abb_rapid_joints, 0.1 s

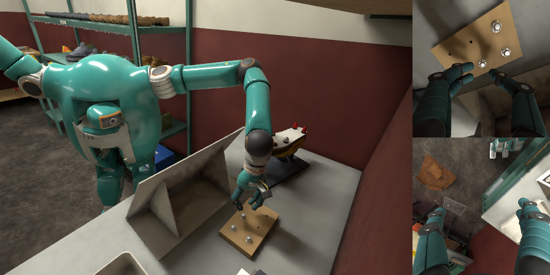R joints -4 147 35 84 -36 101 114, 365 -306 468, 0 0 -100, 0 100 0, 126, tips 0 -75 146, 12 74 147, -12 74 147. L joints 83 97 -95 95 -77 66 -64, 402 514 82, 0 0 -100, 25 -97 0, 26, tips 0 22 145, 12 -21 146, -12 -21 146. Torso joints 478. Base. Camera 850 334 600, -86 8 -51, 7 100 4
T_ROB_R: MoveAbsJ [-4.5,146.8,34.9,83.7,-35.5,101.3,113.8], vmax, fine, tool0;
T_ROB_R: g_MoveTo 126.1;
T_ROB_R: Set_thumb [0.0,-74.9,145.6];
T_ROB_R: Set_index [11.5,73.6,146.7];
T_ROB_R: Set_middle [-11.5,73.6,146.7];
T_ROB_L: MoveAbsJ [83.5,97.3,-95.0,94.7,-77.0,65.6,-63.9], vmax, fine, tool0;
T_ROB_L: g_MoveTo 26.3;
T_ROB_L: Set_thumb [0.0,22.2,145.3];
T_ROB_L: Set_index [11.5,-21.0,146.4];
T_ROB_L: Set_middle [-11.5,-21.3,146.3];
Set_torso [477.8];
Set_base [0.0,0.0,0.0];

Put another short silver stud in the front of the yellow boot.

T_ROB_L: MoveAbsJ [83.2,97.2,-95.1,94.7,-77.0,65.2,-63.8], vmax, fine, tool0;
T_ROB_L: g_MoveTo 26.0;
T_ROB_L: Set_thumb [0.0,21.7,145.4];
T_ROB_L: Set_index [11.5,-21.4,146.2];
T_ROB_L: Set_middle [-11.5,-20.6,146.2];
